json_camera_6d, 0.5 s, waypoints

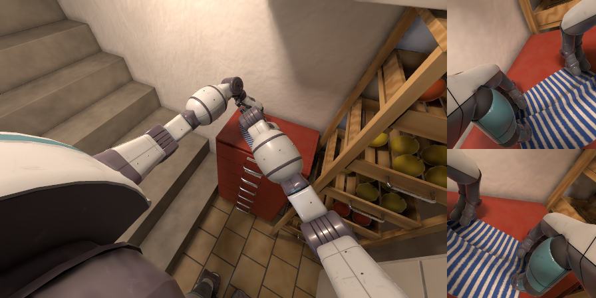R 213 -38 868, -1 56 83, 94 -27 19, 32, tips 22 32 153, 30 85 155, 6 85 155. L 165 -154 960, 4 68 73, -97 20 -14, 32, tips 21 -32 153, 30 -84 155, 6 -85 155. Camera 812, 0 -62 -78
{"right": {"position": [0.213, -0.038, 0.868], "rotation": [-0.334, -0.784, 0.524, 0.943, -0.272, 0.193], "gripper": 0.032, "thumb": [0.022, 0.032, 0.153], "index": [0.030, 0.085, 0.155], "middle": [0.006, 0.085, 0.155]}, "left": {"position": [0.165, -0.154, 0.960], "rotation": [0.238, 0.703, -0.670, -0.971, 0.198, -0.137], "gripper": 0.032, "thumb": [0.021, -0.032, 0.153], "index": [0.030, -0.084, 0.155], "middle": [0.006, -0.085, 0.155]}}

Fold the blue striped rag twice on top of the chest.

{"right": {"position": [0.209, -0.035, 0.871], "rotation": [-0.334, -0.783, 0.525, 0.943, -0.272, 0.194], "gripper": 0.018, "thumb": [0.022, 0.040, 0.153], "index": [0.030, 0.077, 0.155], "middle": [0.006, 0.076, 0.155]}, "left": {"position": [0.163, -0.151, 0.962], "rotation": [0.238, 0.702, -0.671, -0.971, 0.197, -0.137], "gripper": 0.019, "thumb": [0.021, -0.039, 0.153], "index": [0.030, -0.077, 0.155], "middle": [0.006, -0.076, 0.155]}}
